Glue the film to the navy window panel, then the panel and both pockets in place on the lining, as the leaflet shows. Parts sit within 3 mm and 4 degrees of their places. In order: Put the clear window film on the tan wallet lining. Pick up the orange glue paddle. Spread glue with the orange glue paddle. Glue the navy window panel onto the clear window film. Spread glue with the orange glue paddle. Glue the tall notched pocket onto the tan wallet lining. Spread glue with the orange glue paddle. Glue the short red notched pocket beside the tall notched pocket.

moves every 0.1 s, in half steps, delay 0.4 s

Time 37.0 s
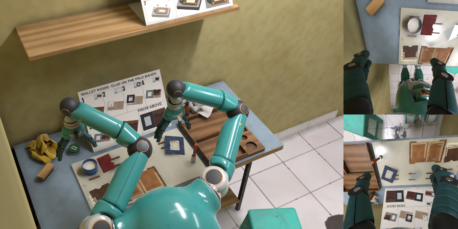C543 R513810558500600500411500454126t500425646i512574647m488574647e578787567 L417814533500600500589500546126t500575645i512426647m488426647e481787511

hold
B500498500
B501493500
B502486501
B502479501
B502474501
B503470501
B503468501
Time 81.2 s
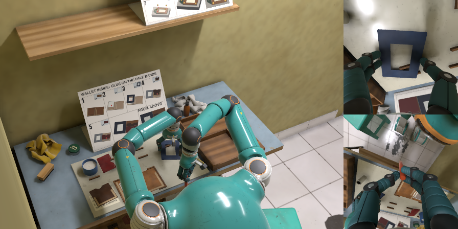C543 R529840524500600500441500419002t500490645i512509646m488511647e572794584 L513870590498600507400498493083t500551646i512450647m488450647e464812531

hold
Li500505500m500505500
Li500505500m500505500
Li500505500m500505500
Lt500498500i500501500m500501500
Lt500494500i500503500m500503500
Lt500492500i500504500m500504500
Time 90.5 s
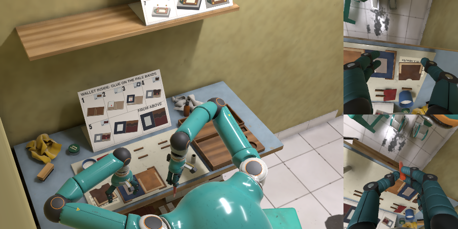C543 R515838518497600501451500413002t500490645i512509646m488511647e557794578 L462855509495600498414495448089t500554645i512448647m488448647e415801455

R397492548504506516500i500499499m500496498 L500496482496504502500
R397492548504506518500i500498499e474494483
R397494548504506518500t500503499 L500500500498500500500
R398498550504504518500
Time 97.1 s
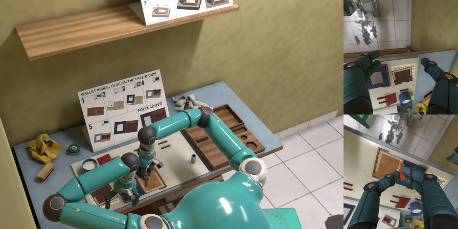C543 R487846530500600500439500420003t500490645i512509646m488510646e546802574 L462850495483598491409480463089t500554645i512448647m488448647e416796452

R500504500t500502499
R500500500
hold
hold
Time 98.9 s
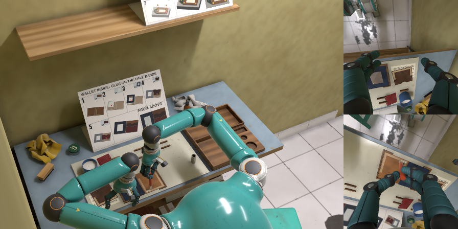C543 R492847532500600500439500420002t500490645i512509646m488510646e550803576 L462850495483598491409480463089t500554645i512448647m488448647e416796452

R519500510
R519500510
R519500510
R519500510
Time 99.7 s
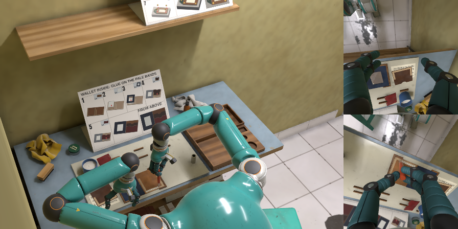C543 R500847536500600500439500420002t500490645i512509646m488510646e558804581 L462850495483598491409480463089t500554645i512448647m488448647e416796452

R500464500e503462494
R500476500
hold
hold
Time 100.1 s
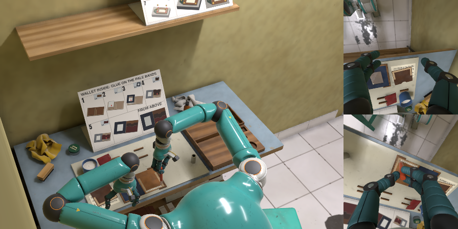C543 R502844538500600500439500420002t500490645i512509646m488510646e561801582 L462850495483598491409480463089t500554645i512448647m488448647e416796452

hold
R503514510
R506528515
R506530515
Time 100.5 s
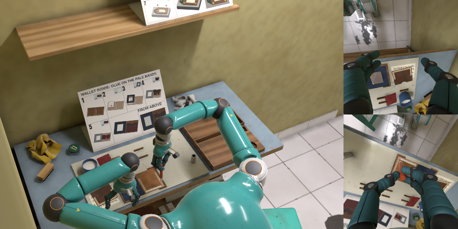C543 R502840538500600500439500420002t500490645i512509646m488510646e562796581 L462850495483598491409480463089t500554645i512448647m488448647e416796452

R503524510
R501514504
R498508502
R495504509
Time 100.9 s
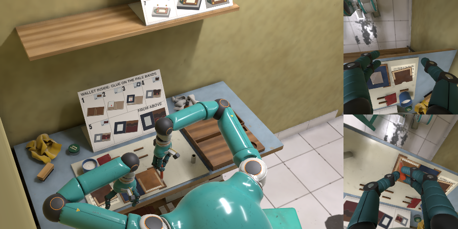C543 R503843540500600500439500421002t500490645i512509646m488510646e563798582 L462850495483598491409480463089t500554645i512448647m488448647e416796452

R492502515
R490500519
R490500519
R490500519
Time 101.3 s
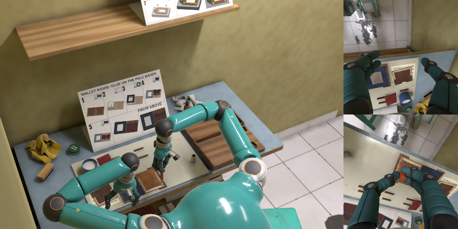C543 R503847541500600500439500420002t500490645i512509646m488510646e564801583 L462850495483598491409480463089t500554645i512448647m488448647e416796452

R490500519
R490500519
R490500519
R490500519
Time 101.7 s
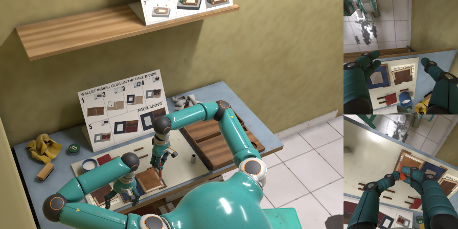C543 R501847545500600500439500421002t500490645i512509646m488510646e564801583 L462850495483598491409480463089t500554645i512448647m488448647e416796452

R490500517
R490500517
R492498517
R495492511
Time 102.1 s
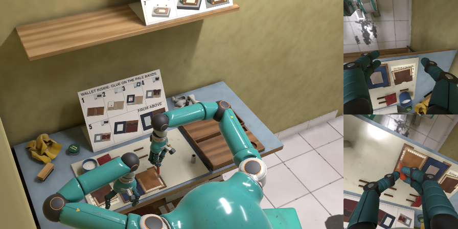C543 R499847550500600500439500420002t500490645i512509646m488510646e564802583 L462850495483598491409480463089t500554645i512448647m488448647e416796452

R499482504
R500470500
R500464500
R500474500
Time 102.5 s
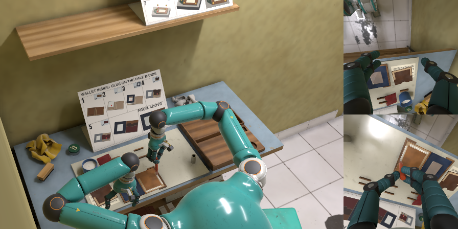C543 R497847553500600500439500420002t500490645i512509646m488510646e564802583 L462850495483598491409480463089t500554645i512448647m488448647e416796452

hold
hold
hold
R489496509 L495504507502492500500
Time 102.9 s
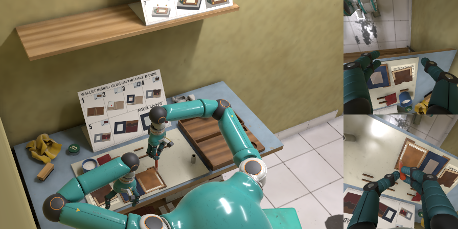C543 R497840553500600500439500420002t500490645i512509646m488510646e564799582 L462850495483598491409480463089t500554645i512448647m488448647e416796452

R476492519e487488494 L488508514504484499500
R458492534 L482510520506474499500
R443492546500498500500 L479512525508466499500
R427494560 L478514531510456499500
R416496567502498500500i500498499 L476516533512446498500
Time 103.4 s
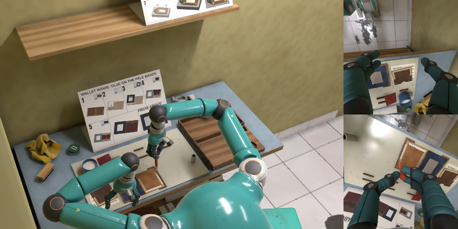C543 R496839554500600500439500421002t500490645i512509646m488510646e563799582 L462850496483598491410481461089t500554645i512448647m488448647e416796452

R422504565502498500500t500503499 L476516531512442498500
R436508553 L478514529510442499500
R455510538502498502500m500497499 L479512527510444499500
R469510526 L479512527510444499500
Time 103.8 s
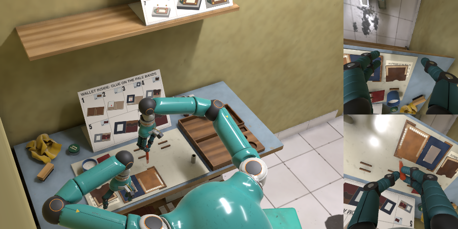C543 R484838564500600499440500420002t500490645i512509646m488510646e555797578 L458853501486599492423484438089t500554645i512448647m488448647e415798451

R484506514 L479512527510442497500e499500496
Rt500502499i500499499m500498499 L481512527510442497500
L479512527508444497500
L479514527507444495500
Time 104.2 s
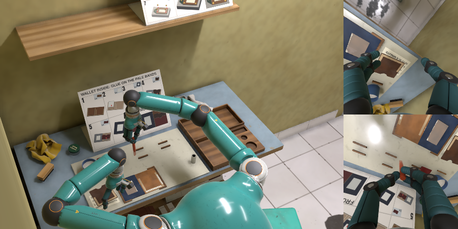C543 R470839575501600499441500419002t500490645i512508646m488510646e542798570 L453856508490599494457490410089t500554645i512448647m488448647e415800451

Ri500499500m500497499 L478516529507442495500
Rt500503499 L476516531505444495500
Ri500498500 L478514531504452498500
L480512529504460498500
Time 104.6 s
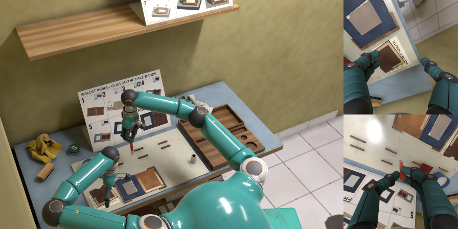C543 R468840577500600500441500419002t500490645i512508645m488510646e540798568 L448859514494600497500497400089t500554645i512448647m488448647e414801451

L483510522504470498500
L486508516502480498500
L493506509
Rt500502499i500499499 L498502502502498500500
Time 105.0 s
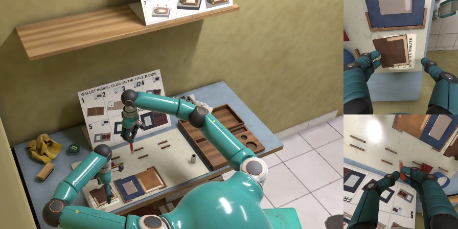C543 R467840577500600500441500419002t500490645i512509646m488510646e540798569 L443862520498600499536500407089t500554645i512448647m488448647e414804452

L500500500
hold
L500502500e500496500
Rt500503499 L502514500e500500500
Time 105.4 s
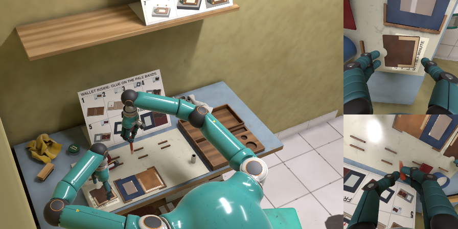C543 R467840577500600500441500419002t500490645i512508646m488510646e540798569 L440864524500600500554500416089t500554645i512448647m488448647e414805454

L502526500e501506504
L502532502
L502532502
L500520500
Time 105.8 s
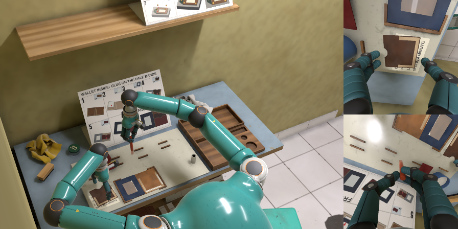C543 R467840577500600500441500419002t500490645i512508645m488510646e540798569 L440864524500600501555501416089t500554645i512448647m488448647e414805453

L500512500
hold
hold
Lm500499500
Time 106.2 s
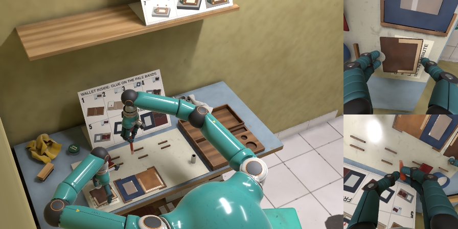C543 R468840577500600500441500419002t500490645i512508645m488510646e540798569 L440870524500600501555501416089t500554645i512448647m488448647e414807454

Li500499500
Lt500494501i500503500m500503500
Lt500487500i500511500m500511500
hold
Li500511500m500511500
Lt500501500i500501500m500501500
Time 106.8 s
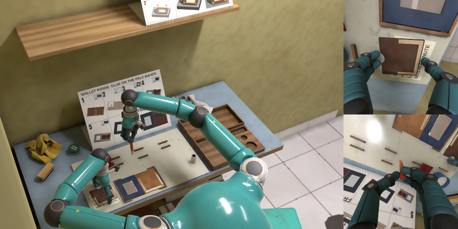C543 R468840577500600500441500419002t500490645i512508645m488510646e540798569 L440872524500600501555501416089t500554645i512448647m488448647e414807454

L498504500t500498500i500503500m500503500
L500502498t500494500i500505500m500505500
L500500498t500491500i500508500m500508500
hold
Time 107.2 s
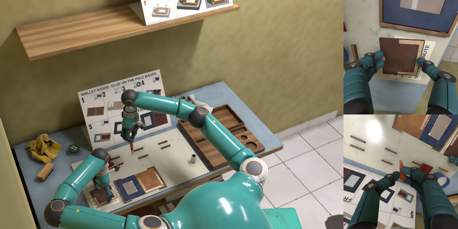C543 R468840577500600500441500419002t500490645i512508645m488510646e540798569 L440872525500600501555501416071t500545645i512456647m488456647e414807454

L498498500
L500496500i500507499
L500492500
L500488500
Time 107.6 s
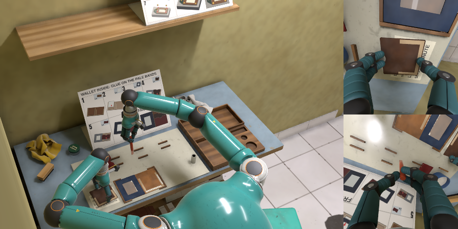C543 R467840577500600500441500419002t500490645i512508645m488510646e540798569 L440872525500600501555501416069t500544645i512458647m488458647e414807454

L500484500
L500480500
L500478500
L504476501
L519476508498502500500
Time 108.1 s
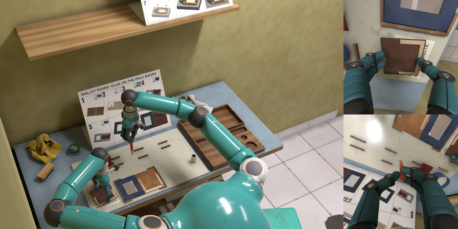C543 R467840577500600500441500419002t500490645i512508645m488510646e540798569 L440870524500600501555501416069t500544646i512458647m488458647e414807454

L540478515498504500500
L566482524500504500500
L584484529500504500500e518496562
L599490534500506500500e528494579
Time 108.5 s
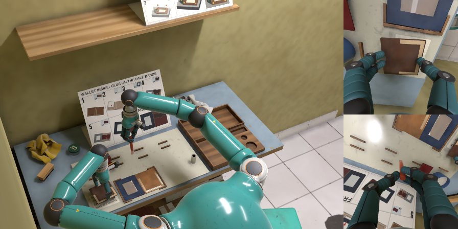C543 R467840577500600500441500419002t500490645i512508645m488510646e540798569 L440866524500600501555501416069t500544646i512458647m488458647e414805454

L610498538500506500500e538498590
L614506540500506500500
L610514538
L593522532500504498500
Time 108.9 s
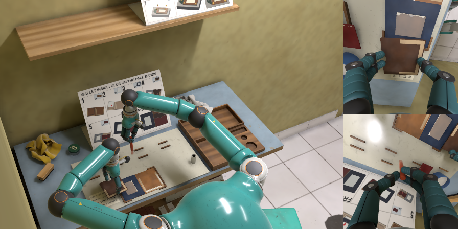C543 R467840577500600500441500419002t500490645i512508645m488510646e540798569 L454861529500600501552501415069t500544646i512458647m488458647e417804464

L576526526502506498500
L551526518
L530524510
L513514504500500500500
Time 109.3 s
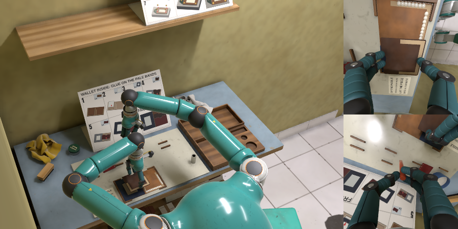C543 R468840577500600500441500419002t500490645i512508645m488510646e540798569 L478862538499600500549501413069t500544646i512458647m488458647e426805484

hold
L500500500
hold
hold
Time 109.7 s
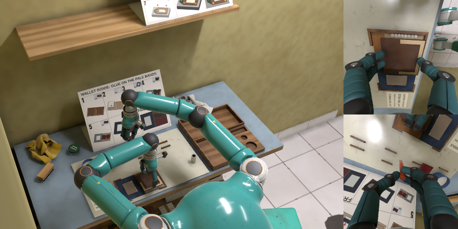C543 R468840577500600500441500419002t500490645i512508645m488510646e540798569 L490867543500600501546501411069t500544646i512458647m488458647e433809494

L500506502
L502512502
L502512502
L502508500
L502504500
L502502500
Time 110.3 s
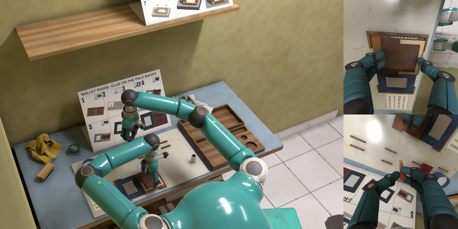C543 R467840577500600500441500419002t500490645i512508645m488510646e540798569 L490869543500600501546501411069t500544646i512458647m488458647e434809494

hold
hold
Lm500506499
Lt500495500i500503500m500503500
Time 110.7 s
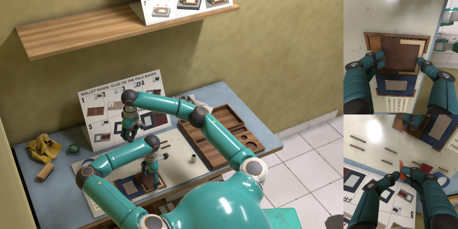C543 R467840577500600500441500419002t500490645i512508645m488510646e540798569 L491870543500600501546501411069t500544646i512458647m488458647e434810495

Lt500501500i500497500m500497500
Lt500506500i500493500m500493500
Lt500507500i500492500m500492500
Li500494500m500494500
Ri500500501 Lt500502500i500498500
hold
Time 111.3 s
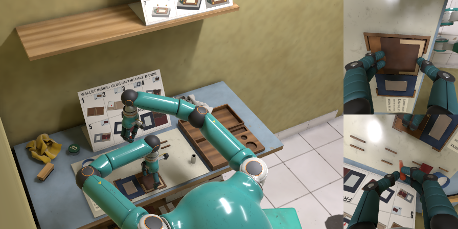C543 R467840577500600500441500419002t500490645i512508645m488510646e540798569 L491871543500600501546501411069t500544646i512457647m488457647e434810495

hold
hold
Ri500499499
Rt500502499 L500494500
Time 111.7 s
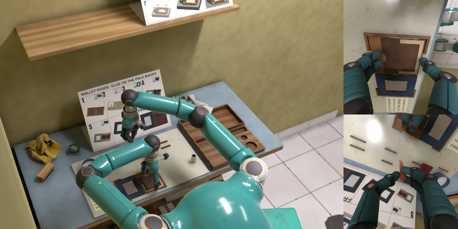C543 R467840577500600500441500419002t500490645i512509646m488510646e540798569 L491871543500600501546501411082t500550646i512451647m488451647e434810495

L500486498
L500476500e500480498
L500470498500502500500
L494474489500512500500
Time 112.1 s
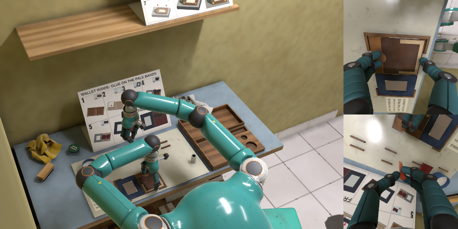C543 R467840577500600500441500419002t500490645i512509646m488510646e540798569 L491870543500600501546501411082t500550646i512451647m488451647e434810495

R498500498 L489478477500522500500
R491494493500500502500 L484478470500534500500
R480486486501500506500t500503499 L484474468498546500500
R467480478503500510500 L483472466498554500500
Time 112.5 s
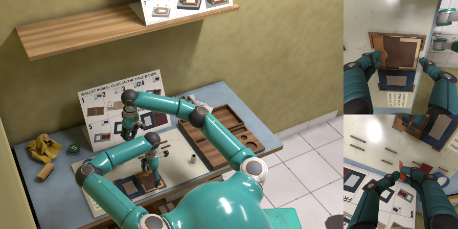C543 R468840577500600500441500419002t500490645i512509646m488510646e540798569 L491865543500600501545501410082t500550646i512451647m488451647e434807494

R456478469506502515500 L483472464498560500500
R438478458507502521500e482486482 L483472466500562500500
R425482451508502527500e477486477 L484472470500560500500
R416488446510502529500 L486474470498560502500
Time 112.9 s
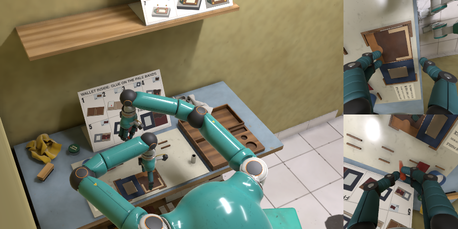C543 R464838575497600501441499419002t500490645i512509646m488510646e539797567 L488860536500600501517501401082t500550646i512451647m488451647e430805489

R421498448508502529500 L488476469498562502500
R429500453508502527500 L486474474500562500500e489484475
R443506463505502522500m500496499 L486478474498562500500
R458508473504500514500m500497499 L486478472498562500500
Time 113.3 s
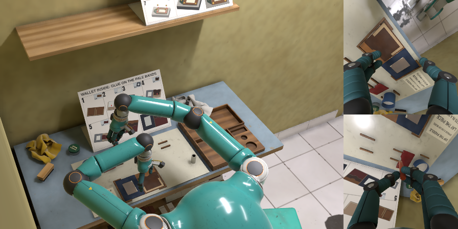C543 R452834567483598505441494420002t500491645i512509646m488510646e534794563 L485854530500600501476501403082t500550646i512451647m488451647e426802483

R472506484503500508500 L486478474500560500500
R485504492 L486478472500560500500
R496500497500500502500t500502500 L486478472498562500500
L486478472498562500500
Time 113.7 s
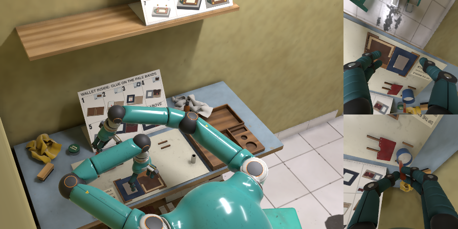C543 R435834556464593511441487420002t500491645i512509646m488510647e529796558 L482848522500600501430500428082t500550646i512451647m488451647e423800477

Rt500502499 L486478472500562500500
L484480468500562500500
L484482468498562500500
L483482466498560502500e490492467
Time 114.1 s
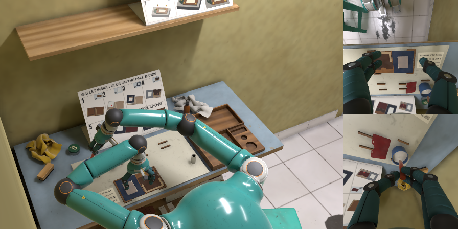C543 R432835554462592512442486420002t500490645i512509646m488510647e527797556 L479844517500600501408500462082t500550646i512451647m488451647e421800472

L483482464500558502500
L485484466500552500500
L486488470498544500500
L487492475498532500500
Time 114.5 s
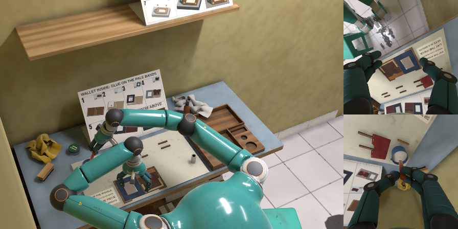C543 R432835554461591512442486420002t500490645i512509646m488510647e527797556 L475839509500600500401500514082t500550646i512451647m488451647e418800465

L489494481500520500500
L495496491500510500500
hold
hold
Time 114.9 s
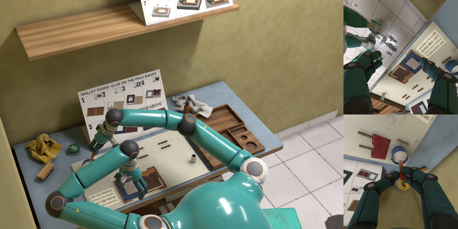C543 R432835554461591512442486420002t500490645i512509646m488510647e527797556 L472836502500600500413500549082t500550646i512451647m488451647e416799458

R500514500
R500524500
R500528502e505512507
R500528502e507508507
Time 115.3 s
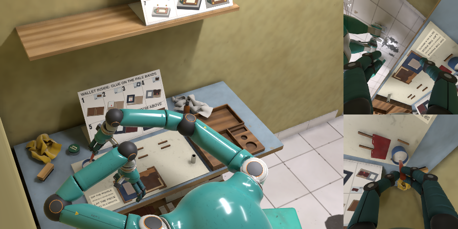C543 R432835554461591512442486420002t500490645i512509646m488510647e527797556 L471835500500600500416500555082t500550646i512451647m488451647e415799455

R500524500
R500516500
R500510498
R500508500
